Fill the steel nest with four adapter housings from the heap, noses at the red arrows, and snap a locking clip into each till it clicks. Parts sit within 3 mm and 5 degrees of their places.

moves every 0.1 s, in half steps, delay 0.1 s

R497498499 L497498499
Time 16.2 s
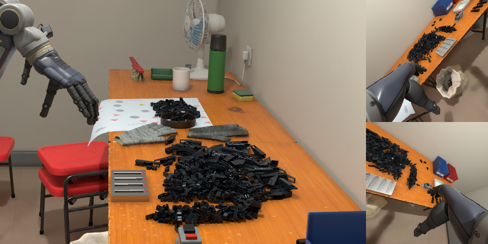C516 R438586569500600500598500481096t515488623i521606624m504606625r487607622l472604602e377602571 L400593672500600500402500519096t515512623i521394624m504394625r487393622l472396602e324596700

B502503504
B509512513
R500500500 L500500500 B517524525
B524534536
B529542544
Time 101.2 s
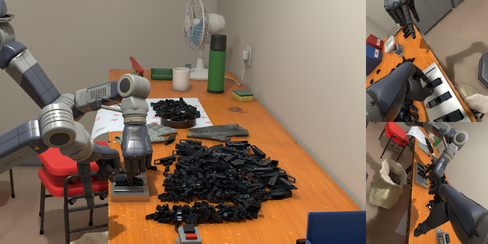C516 R458627561525597506529486595072t515488623i516605624m506543574r491540567l479539559e377621532 L469640614501599516487484598003t515466625i516440626m506456567r490459560l478460555e414615675

L497502499
L496502500
L496502500494498501500
L497502502487498501500
L497500507481500500500
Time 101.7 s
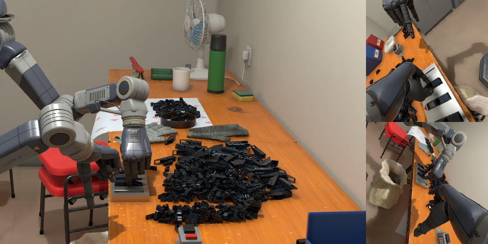C516 R458627561525597507529486595072t515488623i516605624m506543574r491540567l479539559e377621532 L469641613501599513486487598003t515466625i516440626m506456567r490459560l478460555e413616676

L498500508479500501500
L500500507482500502500
L499500505489500502500
L499500503496500500500
hold
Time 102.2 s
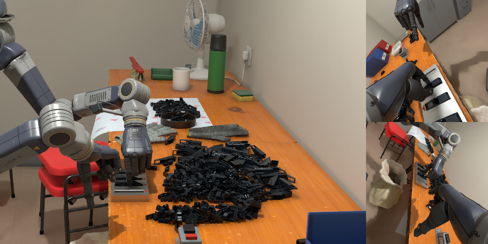C516 R458627561525597507529486595072t515488623i516605624m506543574r491540567l479539559e377621532 L469642614500600499487501599003t515466625i516440626m506456567r490459560l478460555e410620679

hold
hold
L497498502
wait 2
Lt501496499i500503499l500500499
Lt500499500i500501500l500500499
Lt500501500i500499500l500500501
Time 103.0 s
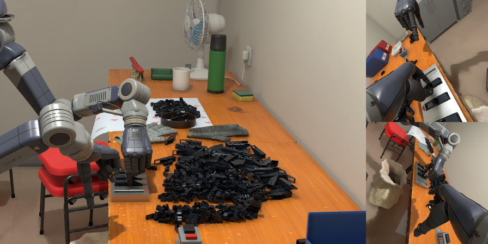C516 R458627561525597506529486595072t515488623i516605624m506543574r491540567l479539559e377621532 L469642614500600499487501599004t516467625i516440626m506456567r490459560l478460554e409620679

Lt500502500i500498500l500500501
Lt500503500i500497500
Lt500504500i500495500
Lt500506500i500494500m500500502r500500502l500500501
Li499495500m500500505r500500503l501501503
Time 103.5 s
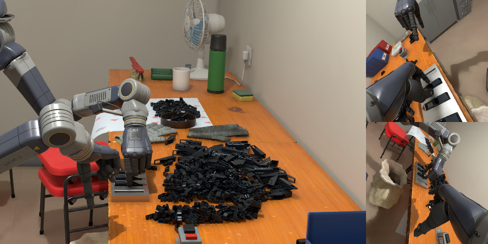C516 R458627561525597506529486595072t515488623i516605624m506543574r491540567l479539559e377621532 L469642614500600499487501599011t515472625i516435626m506456567r490459561l478460555e409620679

Lm500500505
Lm500501504r500500502l501501503
Lm500500502r499500502
L498496501m500500502
L498490501r500500502
L498482501r500501501
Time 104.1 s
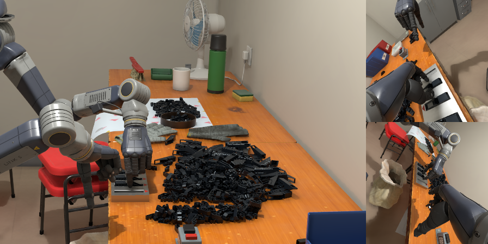C516 R458627561525597506529486595072t515488623i516605624m506543574r491540567l479539559e377621532 L469641614500600499487501599015t515474625i515432626m506457573r490459565l479461559e410620678

L498474501r500501501
L498474501
L498478501
L498488501
hold
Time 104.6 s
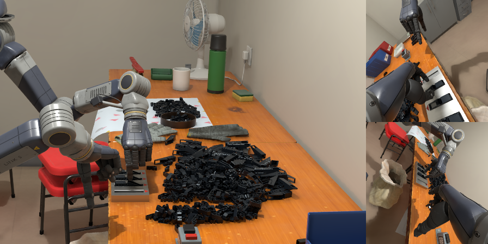C516 R458627561525597506529486595072t515488623i516605624m506543574r491540567l479539559e377621532 L469636614500600499487501599015t515474625i515432626m506457574r490460566l479461559e412618678

L498498501
hold
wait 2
L505498516498496501500t500507500i500493500
L514498534499490503500t500516500i500485500
L526498562500480504500t500523500i500478500e501502528
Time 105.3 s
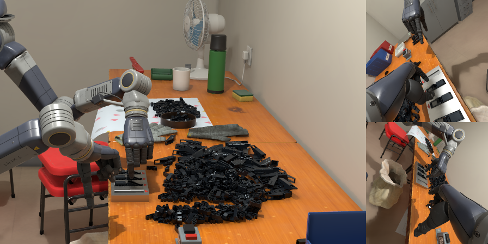C516 R458627561525597507529486595072t515488623i516605624m506543574r491540567l479539559e377621532 L470635617499600499483501599025t515481625i515425626m506457574r490460566l479461559e412618679

L535500584499474505500t500523499i500478499
L538500601497470507500t500515499i500486499
L540500607497468507500
L540498607499468505500
L540498604499468505500
